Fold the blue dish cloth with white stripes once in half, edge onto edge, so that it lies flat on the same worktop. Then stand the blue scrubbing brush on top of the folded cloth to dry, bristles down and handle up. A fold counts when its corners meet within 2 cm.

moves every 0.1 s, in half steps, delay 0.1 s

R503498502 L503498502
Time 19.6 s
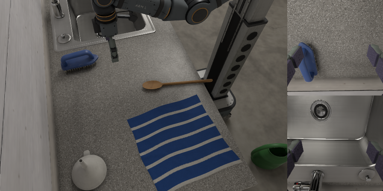C557 R440664499500600500527500404106e517623521 L469647395500600500527500404106e543618416

R504492500 L502492501
R504478500e496476500 L502478501e496474500
R503458499e496458500 L504458500e497458498
R503442499e494442499 L504442500e497444498
R504438500e494438499 L506438501e497440498
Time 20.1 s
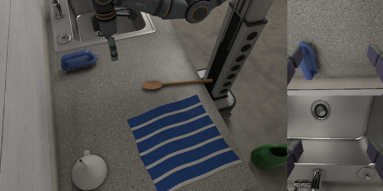C557 R440662499500600500527500404106e517621521 L468646395500600500527500404106e543615416

R503442502e496438500 L503442502e496438500
R502450501e496440500 L503452502e498442499
R499462502e494450499 L502470501e500456500
hold
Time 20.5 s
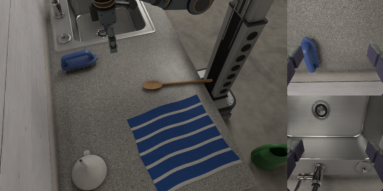C557 R440653499501600499526499403104e517613521 L469635395500600500527500404106e543606416

hold
hold
hold
hold
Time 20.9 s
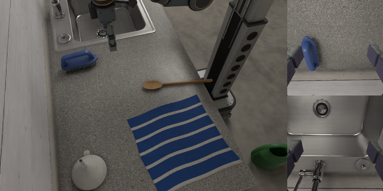C557 R440650499500600500527500404106e517609521 L468634395500600500527500404106e543604416

hold
R503498502 L509500496500500507500
L518504490499500516495
L529508483500500526500
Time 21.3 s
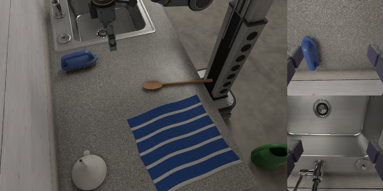C557 R440650499500600500527500404106e517609521 L469634395499600500527500404106e543604416

L538510476500498535490
L549514467499498539500
L560518459501498540490
L573522446502498539500
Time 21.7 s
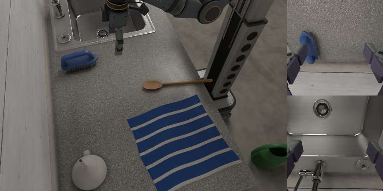C557 R440650499500600500527500404106e517609521 L473635392484599500527504404096e554617413

L585528437505498534487
L595530429506500525500
L601532424508500517487
L603532420510500506500
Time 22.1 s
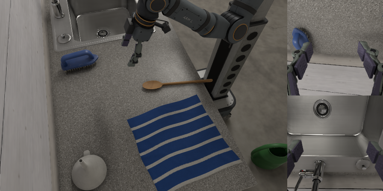C557 R440650499500600500527500404106e517609521 L484639383463593500527511404079e578627398

L602534417511500497486
L601532416511500490500
L602532415510498483485
L602532415511498479500
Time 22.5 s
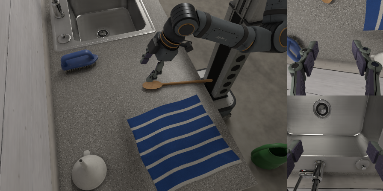C557 R440650499500600500527500404106e517609521 L503646368460592505526517405060e602618378

L602532415508498475486
L602532415509500470500
L602532415507500469487
L602532415508500467500
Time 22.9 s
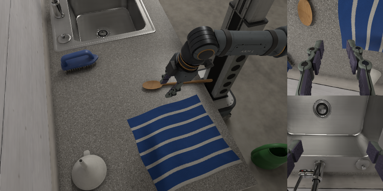C557 R440650499500600500527500404106e517609521 L519652354473596510529518406041e614604368

L603534416505498468489
L603532416505498468500
L602532417503498469494
L604532418502500471500
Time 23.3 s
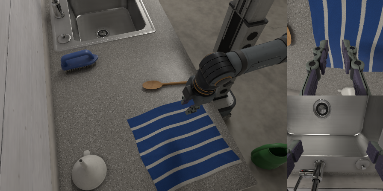C557 R440650499500600500527500404106e517609521 L536658339490598515533517407024e615599366

L603534420498498473500
L603534420496498476500
L603534420493498477500
L603534420491498480500
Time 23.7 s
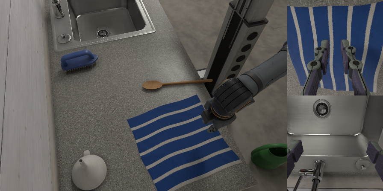C557 R440650499500600500527500404106e517609521 L552664325505599516536513408021e614599366

L600532425490498482500
L590528433490498487500
L579524443490500489500
L563518454491500492500
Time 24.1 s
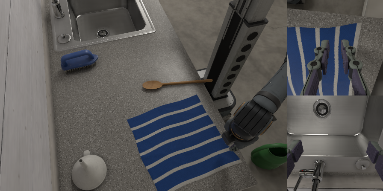C557 R440650499500600500527500404106e517609521 L567669313513598513538507408021e613599366

L549514467493500493500
L529508480
hold
hold
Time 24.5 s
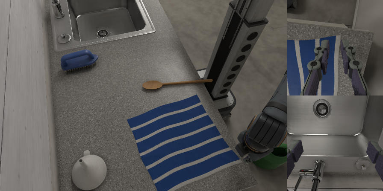C557 R440650499500600500527500404106e517609521 L577672305517598509539502408021e612600366

hold
hold
hold
L503496507
L505494508
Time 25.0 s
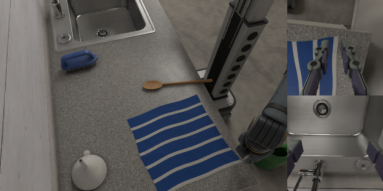C557 R440650499500600500527500404106e517609521 L578673304518598508539500408021e611600366

L504494509
L505494508
hold
hold
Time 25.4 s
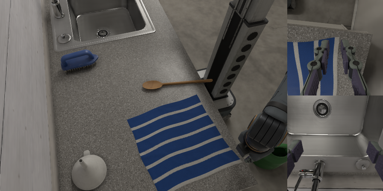C557 R440650499500600500527500404106e517609521 L578673304518598508539500408021e613599366

hold
L503512502495500509500
L503528502491498518500
L505542503490498524500
L505546503490498524500
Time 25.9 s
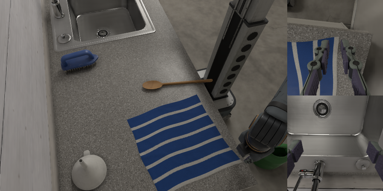C557 R440650499500600500527500404106e517609521 L578675304515599506539500408021e616598366

L503542502
L501538503495500511500
L500528504
L500520504
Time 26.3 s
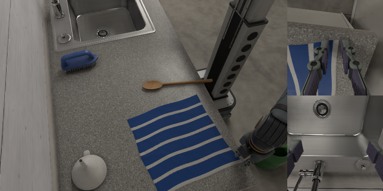C557 R440650499500600500527500404106e517609521 L578682304504600502540500408021e620598366

L502510504
hold
hold
hold
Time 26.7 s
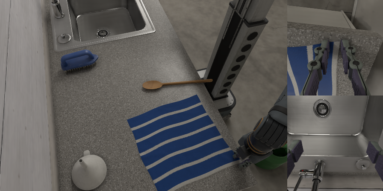C557 R440650499500600500527500404106e517609521 L578685304503600501539500408021e619600367

hold
L502504504499500497479
hold
hold
hold
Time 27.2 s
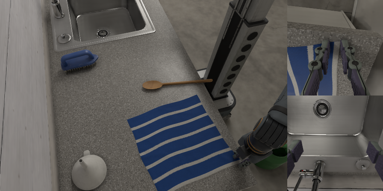C557 R440650499500600500527500404106e517609521 L578685304503600501539500408019e619600367

L505502503500500500500
hold
L505494503501500498500
L502480504505500491500
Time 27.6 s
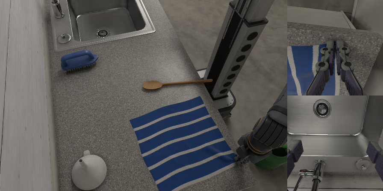C557 R440650499500600500527500404106e517609521 L578685304503600501539500408002e619600367

L498466508508500484500
L488452516506502475500
L475440529500504469500
L463434545493506465500
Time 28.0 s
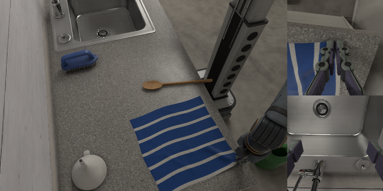C557 R440650499500600500527500404106e517609521 L577681305510599505539500408002e616601367

L459430559488506467500
L462430570486506470500
L466432575484506476500
L470438583484506483500
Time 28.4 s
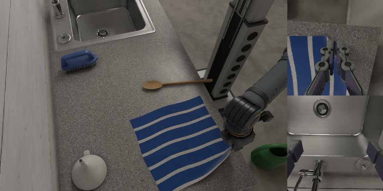C557 R440650499500600500527500404106e517609521 L571672311527596499535490407002e615602367

L470448587484504488500
L470458592484504492500
L467466588483504497500
L471474581485502502500
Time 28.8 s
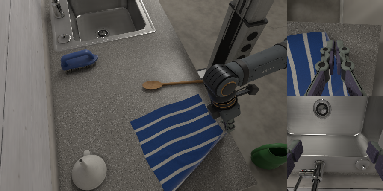C557 R440650499500600500527500404106e517609521 L565662326536592487530476408002e618600367

L475482567489502507500
L484488553492500509500
L489492538495500509500
L495494523
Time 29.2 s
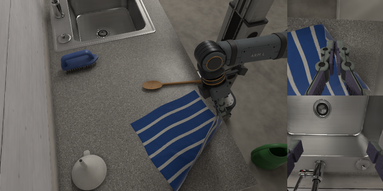C557 R440650499500600500527500404106e517609521 L560659337534592480529469410002e620600367

hold
hold
hold
hold
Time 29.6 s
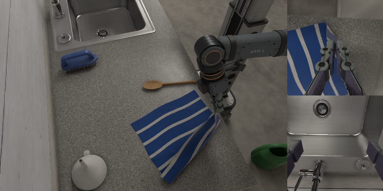C557 R440650499500600500527500404106e517609521 L559658340532592479530469410002e621599367

hold
L505496503
L506496501
hold
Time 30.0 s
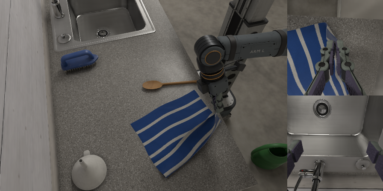C557 R440650499500600500527500404106e517609521 L559658340532592479530469410002e621599367

hold
hold
L501500514498496503500
L497504528493492507500
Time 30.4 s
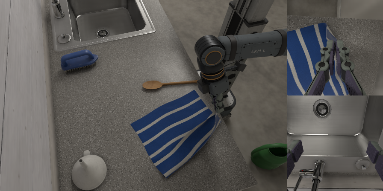C557 R440650499500600500527500404106e517609521 L559658340532592479530469410002e621598367

L493510545490484513500
L490514558488480516500
L488520565488482516500
L485524566488488516500
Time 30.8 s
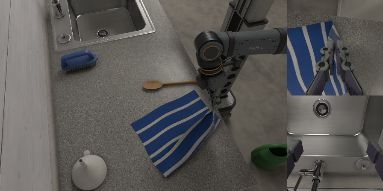C557 R440650499500600500527500404106e517609521 L557660346528593476538466414002e622599367

L487524560489494514500
L489522552490498513500
L491518541491500511500
L495514532493500507500
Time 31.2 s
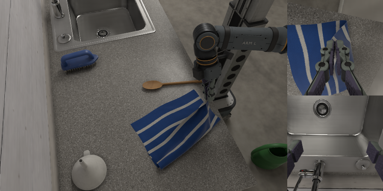C557 R440650499500600500527500404106e517609521 L555664355522593471546464419002e624607373

L496508521495500504500
hold
hold
hold
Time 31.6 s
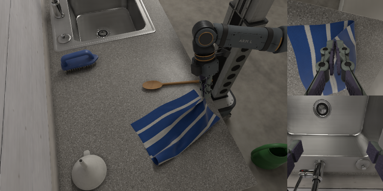C557 R440650499500600500527500404106e517609521 L554667359519593468547463420002e625613377

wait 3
L503498502
hold
hold
L499504513496500502500
L496512526495500504500
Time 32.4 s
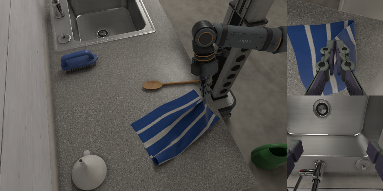C557 R440650499500600500527500404106e517609521 L553667359519593468547463420002e625614377

L492520544491498506500
L489528556489498510500
L486536562486498508500
L486540562485498502500
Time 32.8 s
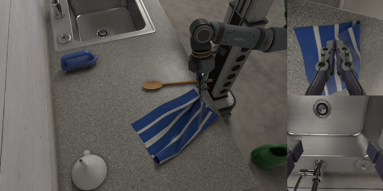C557 R440650499500600500527500404106e517609521 L552671366515592464549462422002e624622386

L487540555485498493500
L487538548490498487500
L490532539493498484500
L491524530496500483500
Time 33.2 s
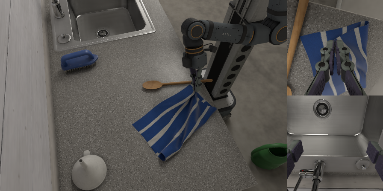C557 R440650499500600500527500404106e517609521 L549678375519589458548455425002e619637409

L496514518
hold
hold
hold
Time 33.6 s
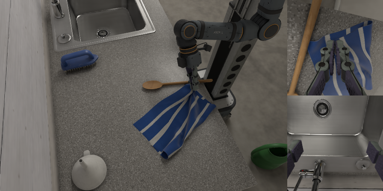C557 R440650499500600500527500404106e517609521 L548680378524587457546451426002e614641419

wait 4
L500498500
hold
hold
hold
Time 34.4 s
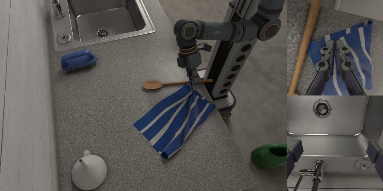C557 R440650499500600500527500404106e517609521 L548680377524587457546451426002e613641419

L502498501500500500522
hold
hold
hold
hold
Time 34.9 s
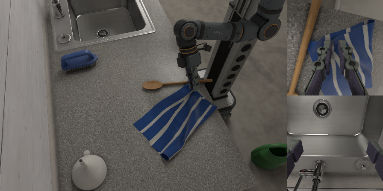C557 R440650499500600500527500404106e517609521 L548680377524587457546451426018e613641419

hold
L501496503
L495480511495500504500
L488460519490500508497
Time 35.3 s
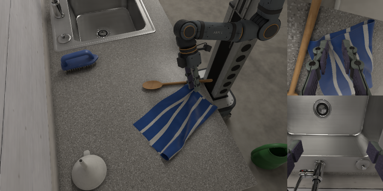C557 R440650499500600500527500404106e517609521 L548680378524587457546451426024e613641419

L477436507487498518500
L463422484484498526496
L449430445490496531500
L440452414499496532500
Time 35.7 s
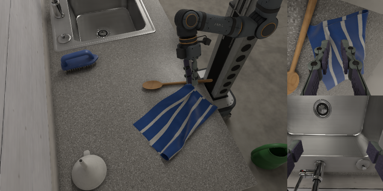C557 R440650500500600500527500404106e517609521 L543670378515586451551451430020e612641422

L433474391507496530500
L431488383514498527500
L431492383520498524500
L432492385524496522500
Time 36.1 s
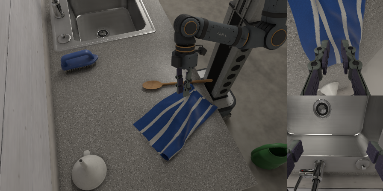C557 R440650499500600500527500404106e517609521 L532666360502589454560462429020e610635400

L431492387527496521500
L431498387528496519500
L432508390529496518500
L434518394528496515500
